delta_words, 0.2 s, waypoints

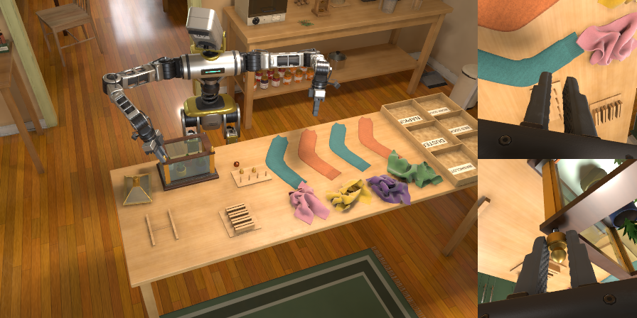R -304 1256 1299, 40 92 -7, 17 0 99, 20. L 386 1132 1494, -3 96 -29, -5 -29 -96, 14. Base. Camera 1449, 2 69 72, 100 -3 0

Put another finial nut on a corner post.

R down 8 tipaway 0 close 20
